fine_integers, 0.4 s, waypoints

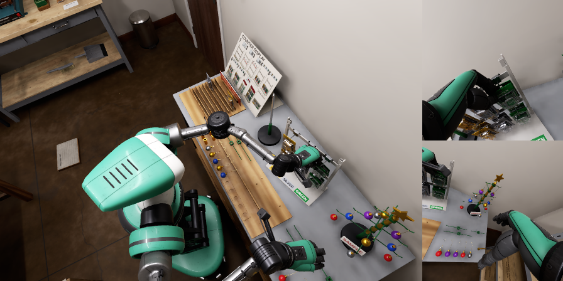R 506 -309 433, 0 0 -100, 100 0 0, 96, tips 15 -12 123, 21 106 124, 4 106 125, -13 107 122, -28 104 102. L 698 22 285, 37 4 -93, -81 -47 -34, 0, tips 15 -41 125, 24 -53 125, 7 -52 125, -10 -43 56, -22 -42 51. Base. Camera 354 -392 1301, -5 51 -86, 98 -12 -13
50623,-30905,43335,22201,22212,13,9600,1494,-1204,12306,2111,10565,12424,395,10633,12532,-1254,10668,12163,-2815,10436,10223,69846,2177,28481,-24752,14693,-4410,0,1519,-4108,12450,2385,-5331,12509,667,-5209,12496,-1049,-4339,5557,-2199,-4187,5058,0,0,0

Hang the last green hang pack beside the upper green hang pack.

50606,-30932,43335,22203,22212,16,9600,1492,-1200,12307,2113,10562,12425,393,10631,12533,-1256,10666,12164,-2816,10434,10224,70771,2715,28303,-24872,14741,-4342,38,1603,-5414,11969,2254,-4785,12306,573,-4462,12111,-1025,-4286,5572,-2125,-4100,5118,0,4,0
